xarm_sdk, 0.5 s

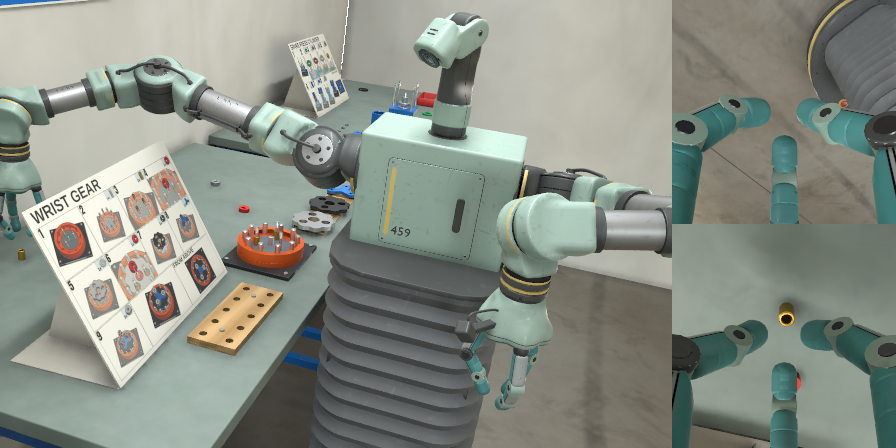R 189 -788 69, 0 0 -100, -100 10 0, 26, tips 0 -21 147, 18 11 146, -18 11 146. L 409 166 141, 0 0 -100, -16 -99 0, 21, tips 0 18 146, 16 -9 147, -16 -9 147. Base. Camera 1206 128 676, -89 -24 -39, -30 95 11
right.set_servo_cartesian([188.6, -787.9, 68.8, -179.9, 0.0, -95.7])
right.set_gripper_position(155)
right.move_thumb(0.0, -20.8, 146.9)
right.move_index(18.1, 10.5, 146.4)
right.move_middle(-18.2, 10.8, 146.3)
left.set_servo_cartesian([409.2, 165.5, 140.6, -179.9, 0.0, -9.1])
left.set_gripper_position(126)
left.move_thumb(0.0, 18.4, 146.3)
left.move_index(16.0, -9.4, 146.6)
left.move_middle(-16.3, -8.9, 146.6)
base.move(0.0, 0.0, 0.0)

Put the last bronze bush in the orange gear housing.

right.set_servo_cartesian([187.2, -787.6, 47.8, -180.0, 0.0, -95.7])
right.move_index(18.2, 10.5, 146.4)
right.move_middle(-18.2, 10.9, 146.3)
left.set_servo_cartesian([409.3, 165.3, 140.5, -179.9, 0.0, -9.1])
left.set_gripper_position(125)
left.move_thumb(0.0, 18.0, 146.2)
left.move_index(16.0, -9.4, 146.1)
left.move_middle(-16.8, -9.3, 146.4)
base.move(0.1, 0.0, 0.0)
